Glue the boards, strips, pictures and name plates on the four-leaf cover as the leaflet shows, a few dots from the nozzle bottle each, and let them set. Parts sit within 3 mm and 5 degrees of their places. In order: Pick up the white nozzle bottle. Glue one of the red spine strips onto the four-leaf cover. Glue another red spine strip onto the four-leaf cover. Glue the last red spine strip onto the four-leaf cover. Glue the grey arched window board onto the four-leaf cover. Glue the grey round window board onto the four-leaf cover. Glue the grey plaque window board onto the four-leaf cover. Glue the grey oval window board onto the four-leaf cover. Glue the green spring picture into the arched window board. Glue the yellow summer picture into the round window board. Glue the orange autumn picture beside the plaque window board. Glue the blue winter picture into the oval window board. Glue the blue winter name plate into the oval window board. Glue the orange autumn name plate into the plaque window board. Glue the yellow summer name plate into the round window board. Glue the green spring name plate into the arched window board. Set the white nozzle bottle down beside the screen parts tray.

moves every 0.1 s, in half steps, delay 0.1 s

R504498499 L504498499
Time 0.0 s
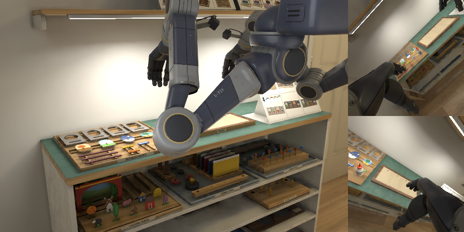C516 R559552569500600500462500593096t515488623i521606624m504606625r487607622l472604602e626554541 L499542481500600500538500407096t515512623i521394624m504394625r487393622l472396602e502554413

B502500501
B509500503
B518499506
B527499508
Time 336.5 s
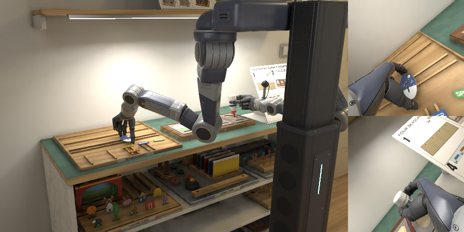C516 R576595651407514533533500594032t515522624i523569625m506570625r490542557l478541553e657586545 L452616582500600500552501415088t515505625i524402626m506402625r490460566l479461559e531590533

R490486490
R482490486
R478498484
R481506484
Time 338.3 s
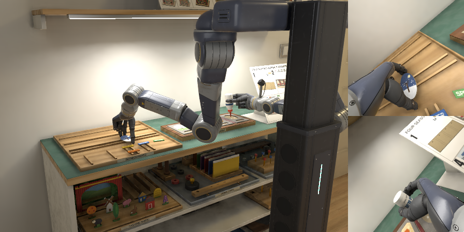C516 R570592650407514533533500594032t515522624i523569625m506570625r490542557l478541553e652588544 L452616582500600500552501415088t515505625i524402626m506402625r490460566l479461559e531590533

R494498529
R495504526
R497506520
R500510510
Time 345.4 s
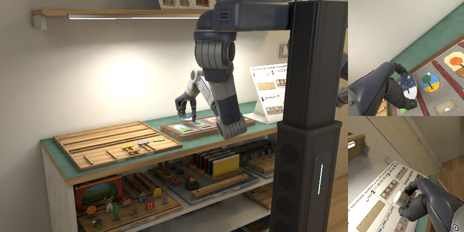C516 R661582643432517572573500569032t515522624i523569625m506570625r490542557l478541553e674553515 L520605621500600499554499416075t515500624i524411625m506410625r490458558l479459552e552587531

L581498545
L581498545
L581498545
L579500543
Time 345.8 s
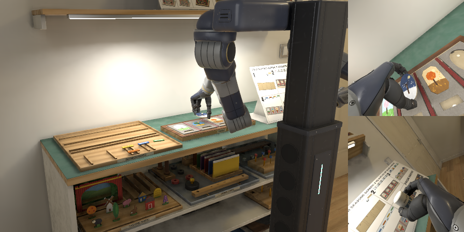C516 R661582643432517572573500569032t515522624i523569625m506570625r490542557l478541553e674553515 L540605633500600499554499416075t515500624i524411625m506410625r490458558l479459552e559581538

L579500543e531466529
L581500545
L582504544
L577506540
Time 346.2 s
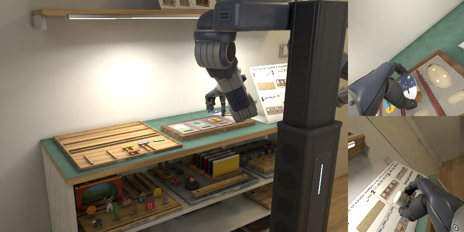C516 R661582643432517572573500569032t515522624i523569625m506570625r490542557l478541553e674552515 L556606643500600499553499415075t515500624i524411625m506410625r490458558l479459552e564575543

L572508536
L561510532
L544514522
L527516513
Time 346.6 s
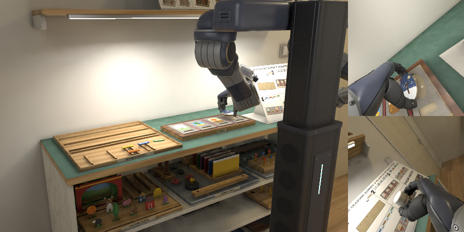C516 R661582643432517572573500569032t515522624i523569625m506570625r490542557l478541553e674552515 L572609651500600499554499416075t515500624i524411625m506410625r490458558l479459552e568565552

L511510504
L502502499
hold
hold
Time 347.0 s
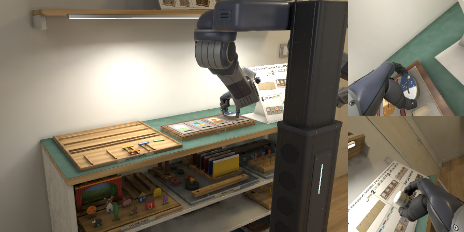C516 R661582643432517571573500569032t515522624i523569625m506570625r490542557l478541553e674552515 L574610652500600500554500416075t515500624i524411625m506410625r490458558l479459552e567564553

hold
L500500497500498500500
L502502499
L500502500
L499502498
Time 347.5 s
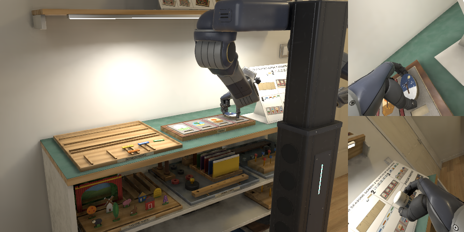C516 R661582643432517571573500569032t515522624i523569625m506570625r490542557l478541553e674552515 L574611652500600499554499416075t515500624i524411625m506410625r490458558l479459552e567564553

L500500497
L500500497500498500500
hold
hold
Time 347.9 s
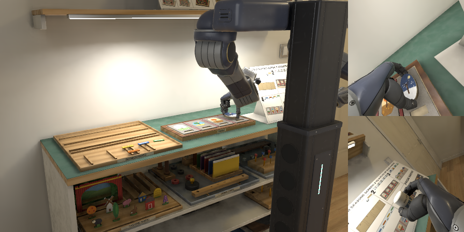C516 R661582643432517571573500569032t515522624i523569625m506570625r490542557l478541553e674552515 L574611652500600499555499416075t515500624i524411625m506410625r490458558l479459552e567564553

hold
hold
L499500496
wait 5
Lt500496500i500502500m500502499
Lt501500500i500501500m500501500
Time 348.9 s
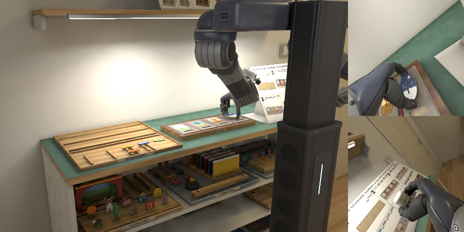C516 R661582643432517571573500569032t515522624i523569625m506570625r490542557l478541553e674552515 L574612652500600499555499417075t515500624i524411625m506410625r490458558l479459552e567564553

Lt500502500i500498500m500498500
Lt500503500i500497500m500497500
Lt500503500i500495500m500495500
Lt500504500i500492500m500493500r500500502l500500502
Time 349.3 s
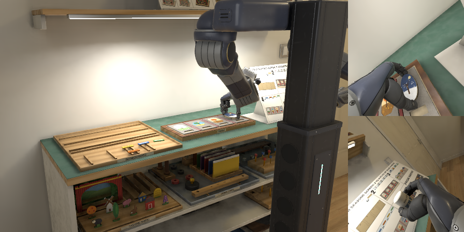C516 R661582643432517571573500569032t515522624i523569625m506570625r490542557l478541553e674552515 L574612652500600499555499417081t515504624i524408625m506407625r490458558l479459552e567564553

Lt500501500i500494500r500500503
Lr500502506l500501505
Ll500501503
Lr500500502l500500503
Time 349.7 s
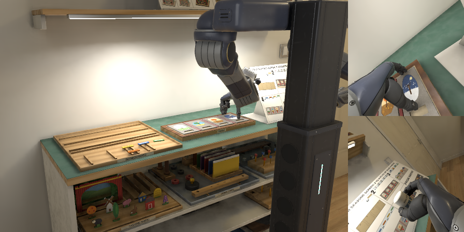C516 R661582643432517571573500569032t515522624i523569625m506570625r490542557l478541553e674552515 L574612652500600499555499417088t515505624i524402625m506402625r490459563l478460556e567564553

Lr500500502l500500502
Lr500500502
Lr500501503
Ll501500501
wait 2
